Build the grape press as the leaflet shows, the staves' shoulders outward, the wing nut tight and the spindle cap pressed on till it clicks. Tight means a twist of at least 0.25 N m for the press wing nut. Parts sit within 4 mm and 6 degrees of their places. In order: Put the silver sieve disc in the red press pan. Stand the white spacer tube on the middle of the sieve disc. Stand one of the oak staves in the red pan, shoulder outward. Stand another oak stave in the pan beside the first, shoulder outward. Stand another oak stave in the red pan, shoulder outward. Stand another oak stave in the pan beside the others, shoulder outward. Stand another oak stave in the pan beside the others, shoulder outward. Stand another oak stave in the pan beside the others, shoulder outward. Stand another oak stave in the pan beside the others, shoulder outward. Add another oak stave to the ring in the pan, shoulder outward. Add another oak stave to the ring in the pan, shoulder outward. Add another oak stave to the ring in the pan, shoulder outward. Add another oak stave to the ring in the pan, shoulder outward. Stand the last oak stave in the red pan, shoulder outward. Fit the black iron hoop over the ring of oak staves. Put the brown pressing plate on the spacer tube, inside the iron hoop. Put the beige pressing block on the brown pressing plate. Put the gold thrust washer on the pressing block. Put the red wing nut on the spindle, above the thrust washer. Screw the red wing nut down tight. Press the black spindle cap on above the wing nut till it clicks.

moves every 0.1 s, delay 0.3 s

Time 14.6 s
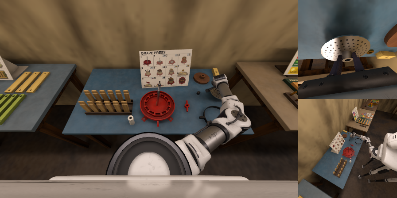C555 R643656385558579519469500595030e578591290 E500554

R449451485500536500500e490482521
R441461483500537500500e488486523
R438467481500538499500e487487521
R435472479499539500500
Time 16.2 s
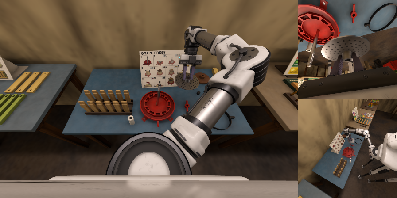C555 R548604359491579440599500485029e562542305 E500554

R438493490499517501500e510508493
R454506492e510517499
R470514494500503501500e504512503
R485512497
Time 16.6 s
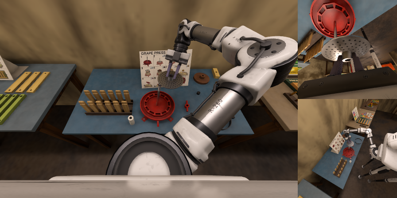C555 R522598354472579446588499453029e564538300 E500554

hold
hold
hold
R500503502
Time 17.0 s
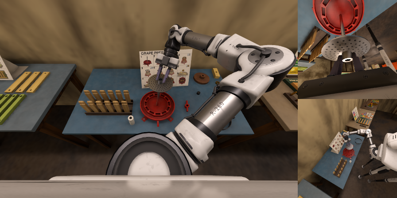C555 R514602352470579447587500451029e565541301 E500554

R500508503499500501500
R500512503
R501513502
R501517501
R501524501
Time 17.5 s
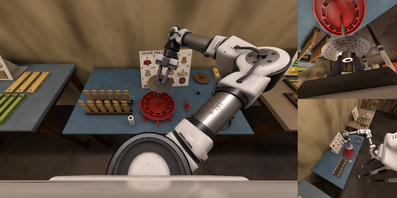C555 R514605353469579446587500451029e565543301 E500554

R501532501
R502539501
R501545502
R501548502
